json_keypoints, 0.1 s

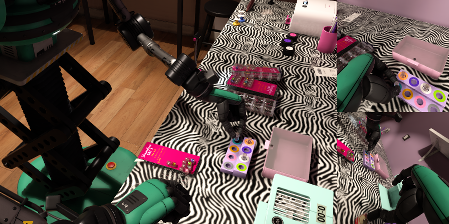R 558 -319 115, 48 32 -82, 24 85 47, 40, tips 15 9 125, 15 84 126, 6 43 74, -10 40 66, -22 40 60. L 607 3 45, 41 -36 -84, -64 -77 2, 0, tips 15 -36 124, 16 -58 125, 7 -44 67, -10 -42 59, -21 -40 54. Camera 658 -595 614, -28 70 -66, 93 37 0
{"right": {"points": [500.3, -357.3, 212.8, 550.8, -344.7, 100.7, 565.1, -294.1, 128.6], "thumb": [15.1, 9.2, 124.5], "index": [15.1, 84.0, 125.6], "middle": [6.3, 43.4, 74.2], "ring": [-10.3, 40.1, 66.3], "little": [-21.6, 39.6, 59.7]}, "left": {"points": [557.5, 46.5, 145.5, 600.6, -4.7, 45.4, 613.5, 10.6, 45.1], "thumb": [15.1, -36.1, 124.1], "index": [15.8, -58.1, 124.9], "middle": [6.7, -43.7, 67.4], "ring": [-9.7, -41.5, 59.4], "little": [-21.5, -40.1, 53.8]}}

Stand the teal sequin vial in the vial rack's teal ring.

{"right": {"points": [500.3, -357.1, 212.8, 550.8, -344.4, 100.7, 565.1, -294.0, 128.5], "thumb": [15.2, 8.4, 124.1], "index": [15.0, 84.5, 125.6], "middle": [6.3, 43.4, 74.3], "ring": [-9.8, 40.1, 66.2], "little": [-21.4, 39.3, 59.1]}, "left": {"points": [558.4, 47.9, 142.5, 601.5, -3.4, 42.4, 614.3, 12.0, 42.1], "thumb": [15.2, -39.5, 123.1], "index": [15.9, -54.7, 123.8], "middle": [6.6, -43.8, 67.6], "ring": [-9.9, -41.1, 58.8], "little": [-21.2, -40.0, 53.9]}}
